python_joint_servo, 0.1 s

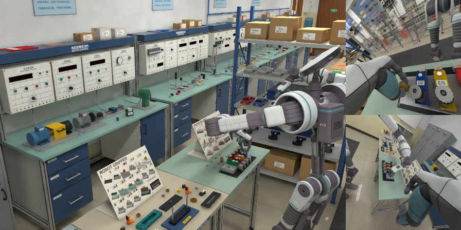R joints 108 74 -97 97 125 -72 -62, 597 -401 384, 0 0 -100, 17 99 0, 22, tips 24 29 133, 25 88 135, 9 54 92. L joints 76 32 -91 90 108 -65 -79, 558 4 65, 0 0 -100, 59 81 0, 1, tips 11 -43 153, 34 -72 155, 9 -55 88. Torso joints 559. Base. Camera -1104 1653 1169, 81 -49 -34, -52 -86 0
right.servo_j([1.880, 1.288, -1.685, 1.696, 2.178, -1.254, -1.079])
right.gripper.move(0.022)
right.move_thumb(0.024, 0.029, 0.133)
right.move_index(0.025, 0.088, 0.135)
right.move_middle(0.009, 0.054, 0.092)
left.servo_j([1.322, 0.565, -1.595, 1.563, 1.879, -1.128, -1.382])
left.gripper.move(0.001)
left.move_thumb(0.011, -0.043, 0.153)
left.move_index(0.034, -0.072, 0.155)
left.move_middle(0.009, -0.055, 0.088)
torso.move(0.559)
base.move(0.000, 0.000, 0.000)

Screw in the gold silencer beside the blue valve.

right.servo_j([1.880, 1.288, -1.685, 1.695, 2.179, -1.255, -1.080])
right.move_thumb(0.025, 0.029, 0.133)
left.servo_j([1.322, 0.563, -1.596, 1.561, 1.879, -1.128, -1.383])
left.gripper.move(0.000)
left.move_thumb(0.007, -0.047, 0.153)
left.move_index(0.037, -0.068, 0.155)
left.move_middle(0.009, -0.055, 0.087)
